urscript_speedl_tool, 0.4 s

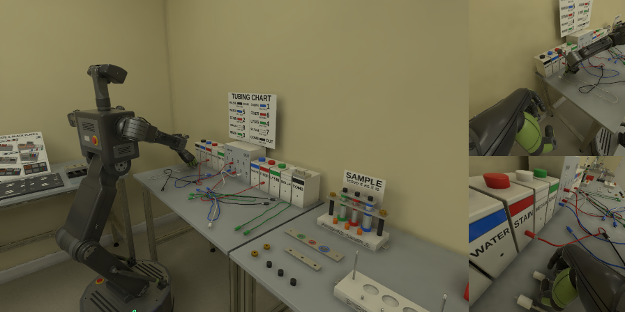R -293 575 1720, 21 89 40, 74 12 -67, 10, tips 17 29 106, 18 65 107, 6 44 74, -10 41 65, -21 39 59. L -710 376 1829, 14 90 -41, -95 0 -32, 17, tips 17 -25 106, 17 -70 108, 6 -43 74, -10 -41 66, -21 -39 60. Base. Camera 1445, 0 28 96, 100 1 0

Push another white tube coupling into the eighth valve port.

speedl(in_tool([0.003, -0.001, 0.057, 0.01, 0.00, 0.03]), a=5) # right
rq_move(226) # right
set_thumb([0.000, -0.006, 0.002]) # right
set_index([-0.004, 0.010, 0.005]) # right
set_middle([-0.001, 0.000, 0.004]) # right
set_ring([0.000, 0.000, 0.004]) # right
set_little([0.002, 0.001, 0.002]) # right
speedl(in_tool([0.000, 0.000, 0.000, 0.00, 0.00, 0.00]), a=5) # left
rq_move(209) # left
set_thumb([0.000, 0.000, 0.000]) # left
set_index([0.000, 0.000, 0.000]) # left
set_middle([0.000, 0.000, 0.000]) # left
set_ring([0.000, 0.000, 0.000]) # left
set_little([0.000, 0.000, 0.000]) # left
set_base([0.000, 0.000, 0.000])
